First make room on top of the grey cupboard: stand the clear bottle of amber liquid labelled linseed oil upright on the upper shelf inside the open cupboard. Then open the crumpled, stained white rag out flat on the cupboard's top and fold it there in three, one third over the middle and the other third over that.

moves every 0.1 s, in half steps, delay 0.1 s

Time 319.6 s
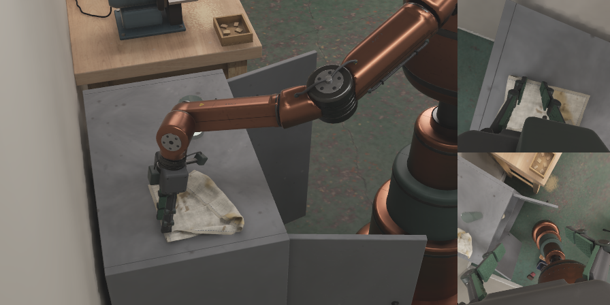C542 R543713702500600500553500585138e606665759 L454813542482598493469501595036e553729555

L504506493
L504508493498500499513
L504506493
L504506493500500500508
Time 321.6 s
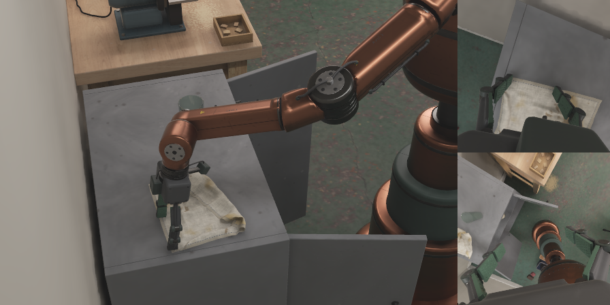C542 R543713702500600500553500585138e606665759 L456815536482598493469501595104e553729554

L502506494
L500504496499500502504
L503506495
L503504495497500501505
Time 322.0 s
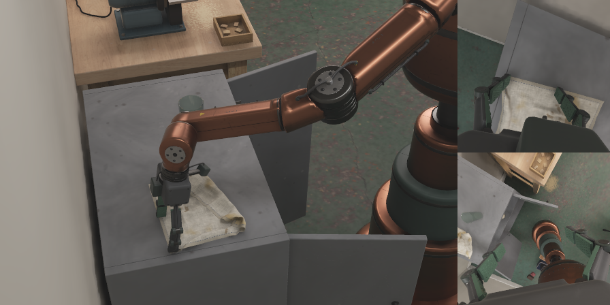C542 R543713702500600500553500585138e606665759 L456816535482598493469501595113e554729554

L503506495
L499504497500500500503
L500504496
L500504496500500500504
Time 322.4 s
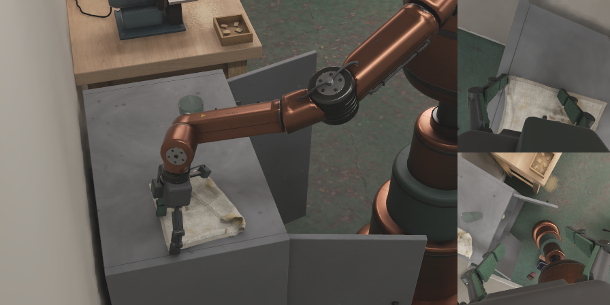C542 R543713702500600500553500585138e606665759 L456817534482598493469501595122e554730555

L502504494
L500502496498500499503
L502504497
L501502498498500499503
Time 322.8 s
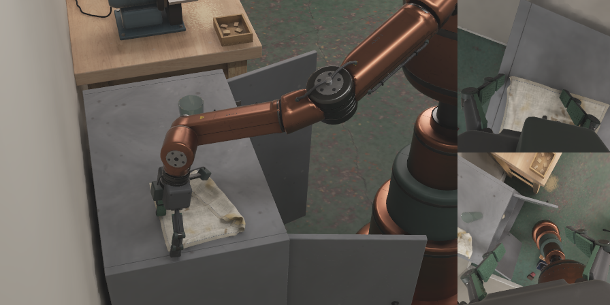C542 R543713702500600500553500585138e606665759 L456817533483598493469501595131e553730556

L502502497
L499500497
hold
L500502500
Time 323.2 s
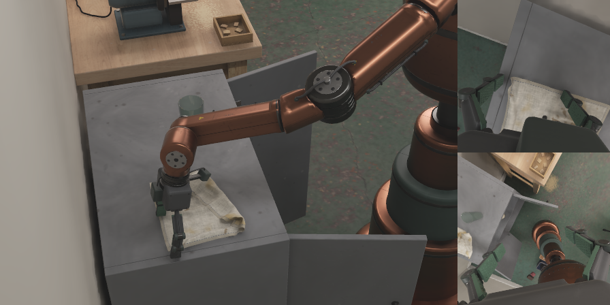C542 R543713702500600500553500585138e606665759 L456818533483598493469502595135e552730556

hold
hold
L500492500
L500482500
L502466501
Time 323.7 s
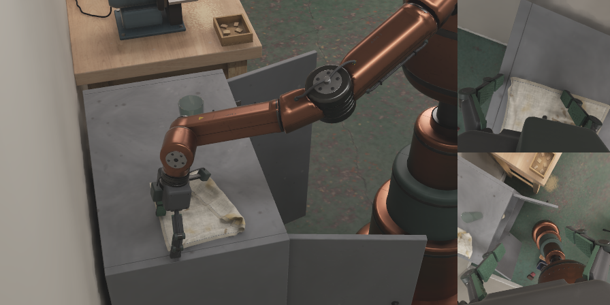C542 R543713702500600500553500585138e606665759 L456816533483598493469502595135e553730556

L502450501499500502460
L504438500500502500460
L504434500500506500460
L503438507499514497460
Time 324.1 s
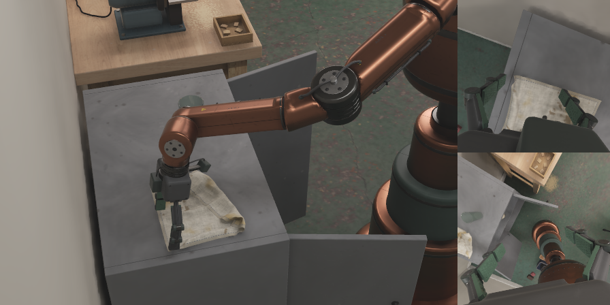C542 R543713702500600500553500585138e606665759 L456807533482598492470502595118e556725550

L508446514500524496460
L511450524500530493460
L514454530500534493460
L517458541500534493460
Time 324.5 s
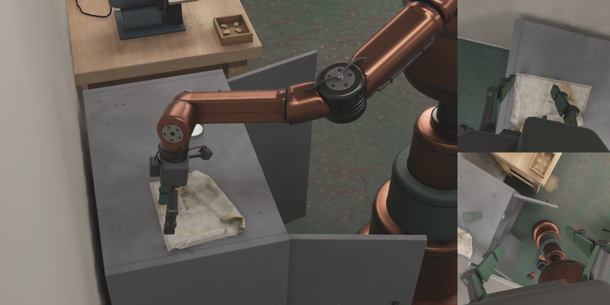C542 R543713702500600500553500585138e606665759 L458798537485599495489504599077e557721546

L518460547500534493460
L522462552500532493463
L523464553500532493500
L524468555500532493500
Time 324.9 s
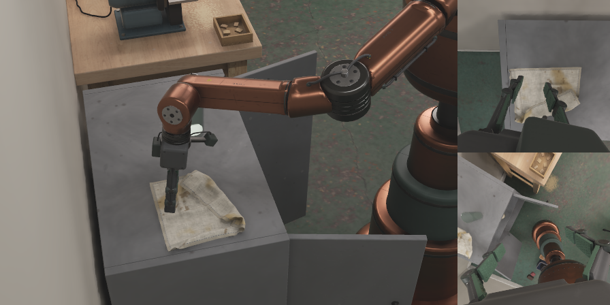C542 R543713702500600500553500585138e606665759 L461792545487599497507504600046e559717543

L521472556500532493500
L519474552500532493500
L518476550500534493500
L516476546502534494500
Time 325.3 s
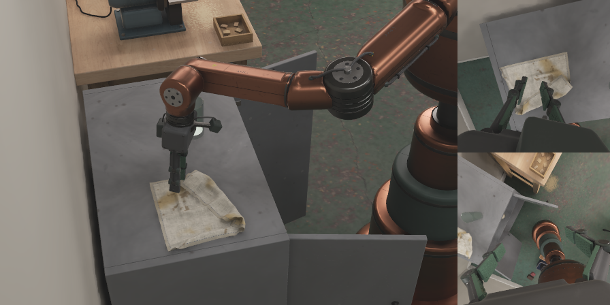C542 R543713702500600500553500585138e606665759 L464787554491600498527504596036e559715541

L515476543499534494500
L514476542499532494500
L513478544499532494500
L513480544500534493500
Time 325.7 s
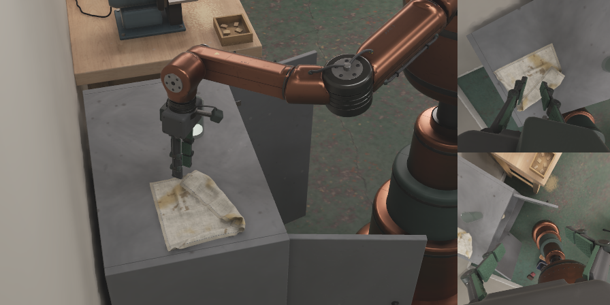C542 R543713702500600500553500585138e606665759 L467783563494600499548504588036e558713542

L511482542500534493500
L511484542499534494500
L508486543500532496500
L509490539500530496500
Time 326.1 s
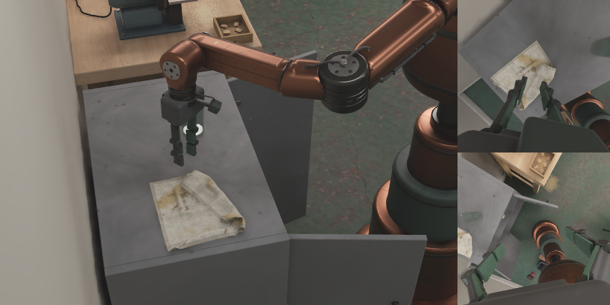C542 R543713702500600500553500585138e606665759 L468781569497600499563502577036e556712544

L505490534500526496500
L505492527498520496500
L503494518499516497500
L502496511
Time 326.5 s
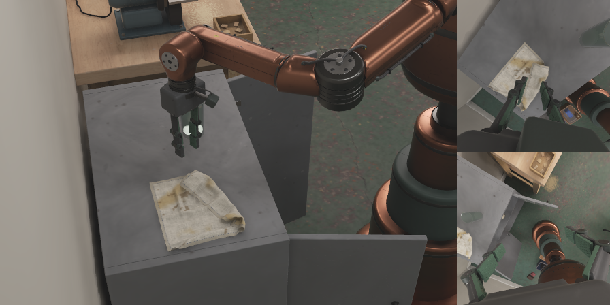C542 R543713702500600500553500585138e606665759 L469779574499600499574501568036e554712546

hold
hold
hold
L497504501500502500484
L492510502500504500500
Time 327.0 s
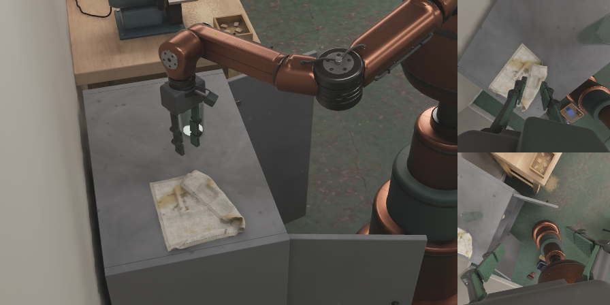C542 R543713702500600500553500585138e606665759 L469779575500600500575500566036e554712546

L486518503500508500500
L481524504500512500500
L476532504500516500500
L472538503500516500500
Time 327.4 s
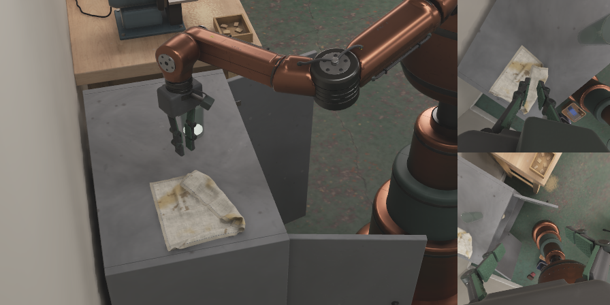C542 R543713702500600500553500585138e606665759 L466783575500600500578500562020e552715550

L471542508501518498500
L473544509500518500500
L477544507500520500500
L482546503500520500500
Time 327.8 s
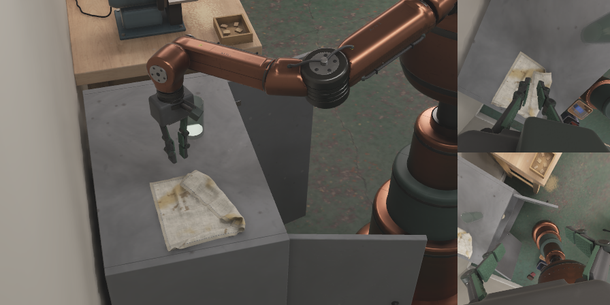C542 R543713702500600500553500585138e606665759 L461791576501600501585499553020e547719557

L486546500500520500500
L490548501500516500500
L493548500499510502500
L497548498
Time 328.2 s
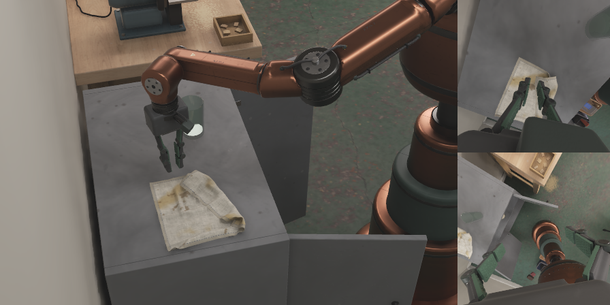C542 R543713702500600500553500585138e606665759 L458799576502600501590498543020e545723563

L497544498499502502500
L497540498
L498530499
L499522502
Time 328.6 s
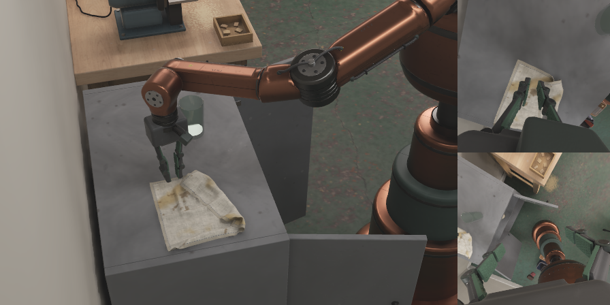C542 R543713702500600500553500585138e606665759 L457807576502600501591498542020e544726566

L500512500
hold
hold
hold
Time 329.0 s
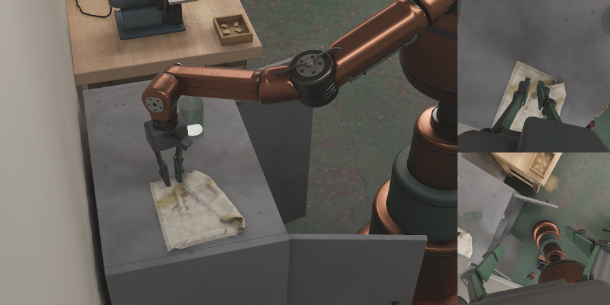C542 R543713702500600500553500585138e606665759 L457810576502600501591498542020e544727567

hold
L502502501
L502506501
L502510501
L500510500
